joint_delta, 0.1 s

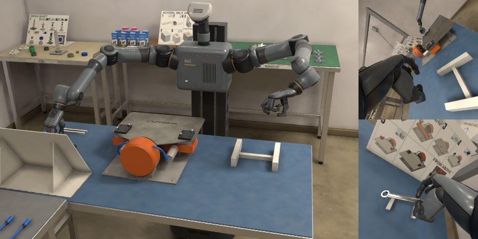R joints 71 84 -91 70 100 -35 11, 645 -581 76, -2 0 -100, 99 -16 -2, 2, tips 17 32 108, 25 56 109, 6 45 64, -14 43 56. L joints 60 112 -60 98 158 -61 -90, 518 413 233, 35 -14 -92, -25 94 -24, 16, tips 17 -23 108, 26 -69 109, 6 -44 75, -13 -40 67. Torso joints 586. Base. Camera 2228 515 990, -87 -27 -41, -28 96 -3

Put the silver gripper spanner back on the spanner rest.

R484488500490497518500498t501505498i500495497m500500500r500500500 L500500500500500500499499t500500500i500500500m500500500r500500500 B500500500
